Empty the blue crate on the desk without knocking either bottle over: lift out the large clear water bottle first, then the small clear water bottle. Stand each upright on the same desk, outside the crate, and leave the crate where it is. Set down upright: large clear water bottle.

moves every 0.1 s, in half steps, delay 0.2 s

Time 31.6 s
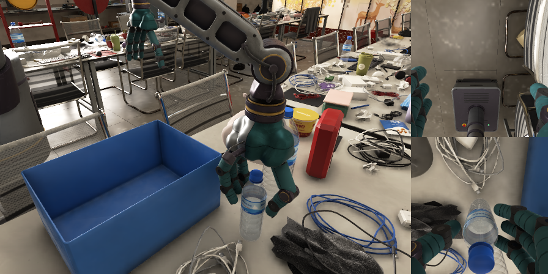C530 R533620385500600500429500571087t500444732i537546734m500559735r463546735e434480397 L424585597500600500570500429202t500620732i537383734m500383734r463383734e339433562

Rt500499500m500499500
Rt500502500i500501500m500497500
Rt500503500m500496500
Rm500496500
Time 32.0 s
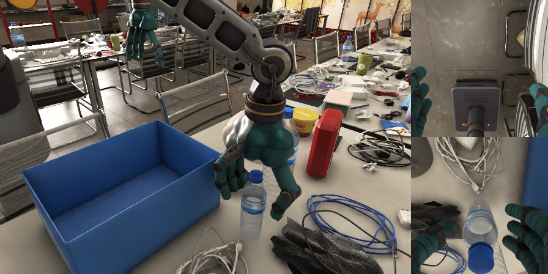C530 R533620385500600500429500571109t500432732i537563734m500569735r463562735e434479397 L424585597500600500570500429202t500620732i537383734m500383734r463383734e339433562

Rm500495500
hold
R498486501
R498470501
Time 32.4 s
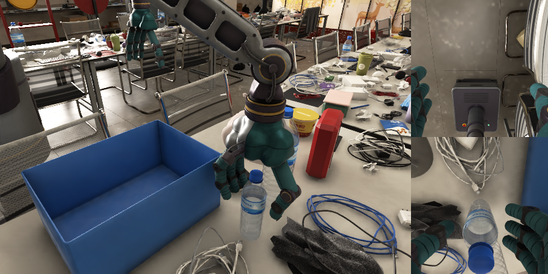C530 R533620385500600500429500571102t500434732i537563734m500564735r463562735e434479397 L424585597500600500570500429202t500620732i537383734m500383734r463383734e339433562

R498442501
R496414499
R496394499
R496386501
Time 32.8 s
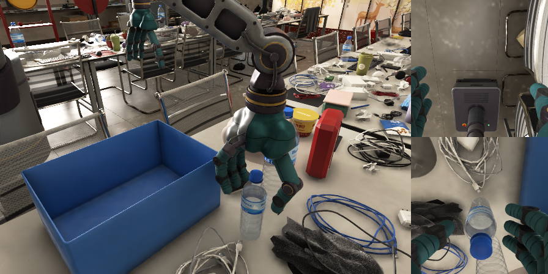C530 R533613385501600500430501571101t500434732i537563734m500563735r463562735e433476397 L424585597500600500570500429202t500620732i537383734m500383734r463383734e339433562

R498384501
R498382501
R498382501
R498382501
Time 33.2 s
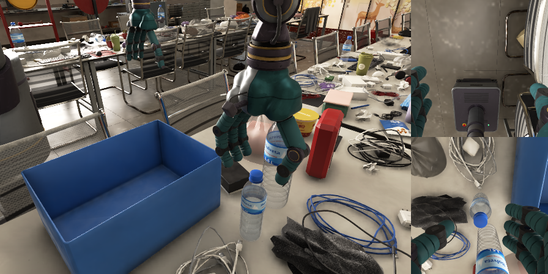C530 R533590385501600500430501571101t500434732i537563734m500563735r463562735e428463398 L424585597500600500570500429202t500620732i537383734m500383734r463383734e339433562

R498392501
R498408501
R496430501
R496452501
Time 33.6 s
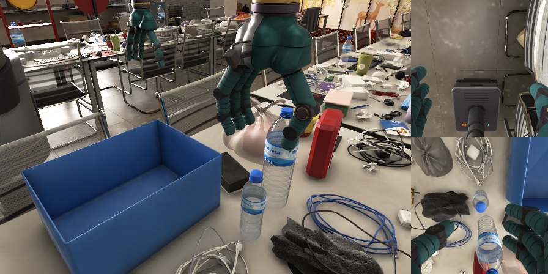C530 R533567385501600500429501571101t500434732i537563734m500563735r463562735e424454400 L424585597500600500570500429202t500620732i537383734m500383734r463383734e339433562

R496470501
hold
hold
hold
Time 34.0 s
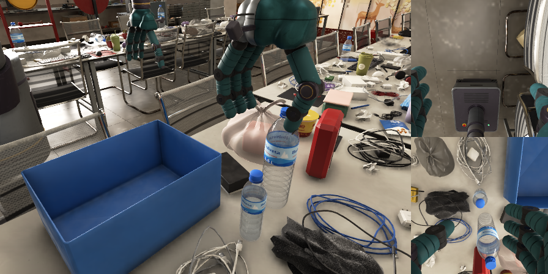C530 R533559385500600500429500571101t500434732i537563734m500563735r463562735e423451401 L424585597500600500570500429202t500620732i537383734m500383734r463383734e339433562

hold
hold
hold
hold
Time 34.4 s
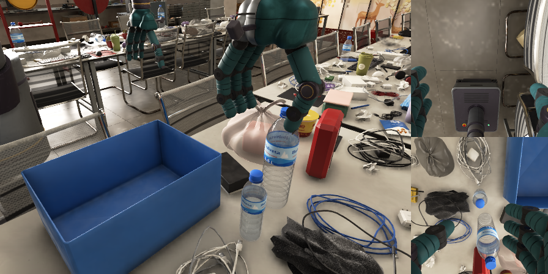C530 R533559385500600500429500571101t500434732i537563734m500563735r463562735e423451401 L424585597500600500570500429202t500620732i537383734m500383734r463383734e339433562

hold
hold
hold
hold
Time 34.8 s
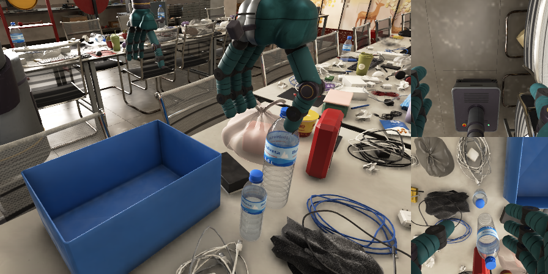C530 R533559385500600500429500571101t500434732i537563734m500563735r463562735e423451401 L424585597500600500570500429202t500620732i537383734m500383734r463383734e339433562

hold
hold
hold
hold
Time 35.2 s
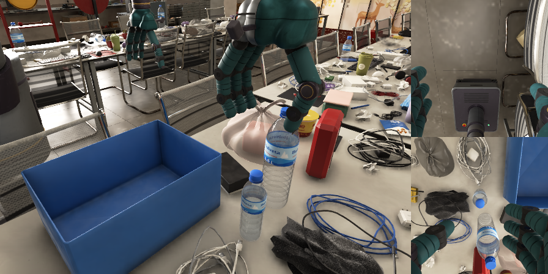C530 R533559385500600500429500571101t500434732i537563734m500563735r463562735e423451401 L424585597500600500570500429202t500620732i537383734m500383734r463383734e339433562

done
